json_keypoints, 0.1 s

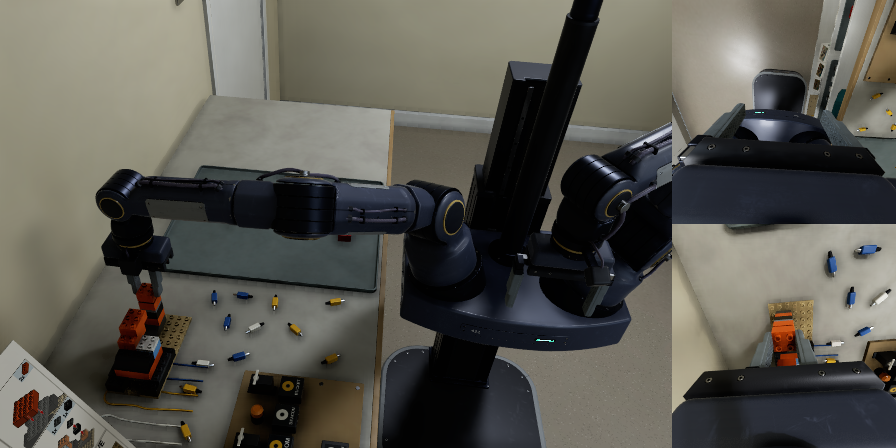R 245 -727 113, 0 0 -100, 0 100 0, 31. L 308 -21 264, 0 0 -100, 0 -100 0, 110. Base. Camera 945 -304 906, -77 -7 -64, -12 99 4
{"right": {"points": [244.8, -726.7, 232.7, 245.1, -752.0, 112.7, 244.9, -701.4, 112.7]}, "left": {"points": [308.5, -20.9, 383.9, 308.3, -85.7, 263.8, 308.3, 44.3, 264.0]}, "base": [0.0, 0.0, 0.000]}

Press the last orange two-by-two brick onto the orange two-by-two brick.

{"right": {"points": [244.9, -726.7, 226.7, 245.2, -736.9, 106.7, 245.1, -716.6, 106.7]}, "left": {"points": [308.6, -20.8, 383.9, 308.5, -85.7, 263.9, 308.5, 44.3, 264.0]}}
